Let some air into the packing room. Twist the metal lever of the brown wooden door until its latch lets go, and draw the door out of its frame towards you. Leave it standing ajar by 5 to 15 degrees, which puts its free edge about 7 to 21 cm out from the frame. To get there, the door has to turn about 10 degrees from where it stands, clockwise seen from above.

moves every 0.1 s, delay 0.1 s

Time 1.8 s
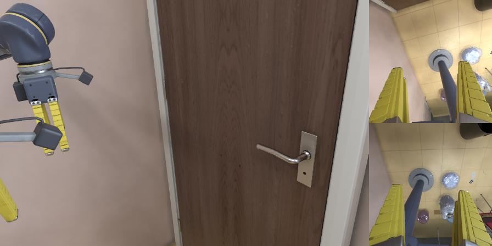C523 R438563306500600500543500410110e467521227 L421564388500600500544500410110e364511453

hold
L508501501499497498500
L520504502498493495500
L530506503497489493500
L538506504497487491500
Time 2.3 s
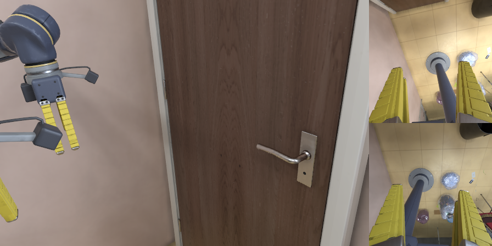C523 R438563306500600500543500410110e467521227 L429565389506600498552495415110e366514453

L542506505496486489500
L543507504496485489500
L544507504496485489500
L545506504496485489500
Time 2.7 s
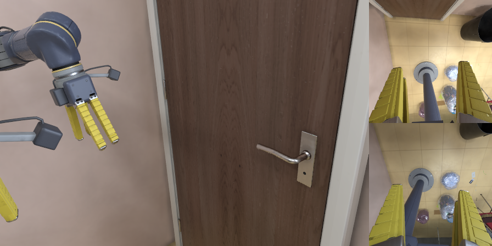C523 R438563306500600500543500410110e467521227 L448568392522598496568482429110e370520451

L545506505496485489500
L545506505497485489500
L545506504497485488500e514520491
L545506504496485488500e514522490
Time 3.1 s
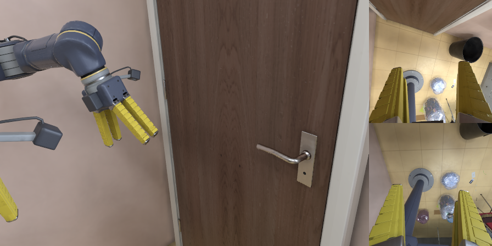C523 R438563306500600500543500410110e467521227 L465571394535594497577469444110e375525448

L544506504496485488500e515520488
L544506504496485489500
L544506504497485489500
L544506505497485488500
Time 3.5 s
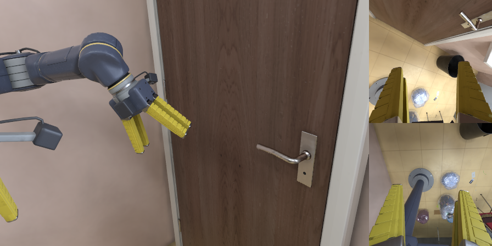C523 R438563306500600500543500410110e467521227 L484574397549587502582454465110e382533443

L543506505496485488500
L543507505496485489500
L542507505497485489500
L541507505497485488500e518506480
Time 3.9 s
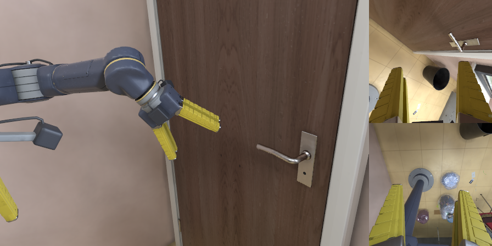C523 R438563306500600500543500410110e467521227 L505577400562578511578439489110e393542433

L539507506497485488500e517498481
L538507506497485489500e518496479
L537508505496485489500e519497476
L536507506496485489500e520497474
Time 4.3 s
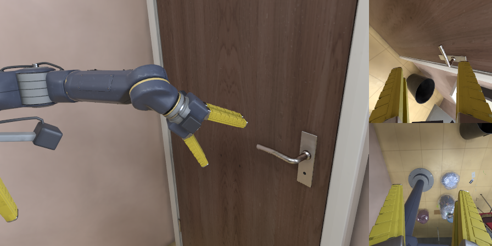C523 R438563306500600500543500410110e467521227 L522581403570568522568427509110e401540423

L534507507497485489500e520498471
L533508507497485489500e521499468
L528508506497486490500e518500468
L522506505498489491500e515500472
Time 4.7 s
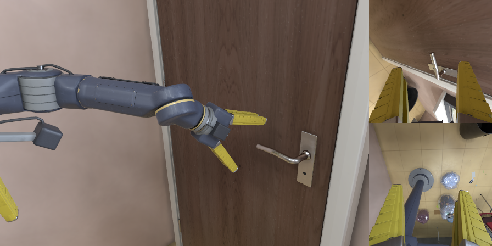C523 R438563306500600500543500410110e467521227 L536584406573559535552419527110e411540410

L514503503499493494500e509500481
Le504499492
hold
hold
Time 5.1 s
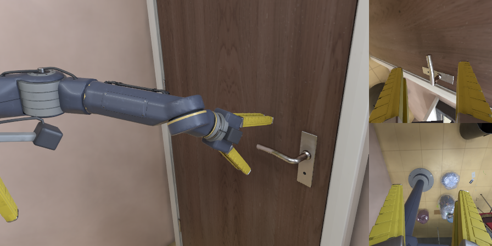C523 R438563306500600500543500410110e467521227 L539585407574555539546417530110e413540405

L501501501500500500460
L505505502500500500460e503500493
L509509504500500500460e506500486
L513511504e508502480
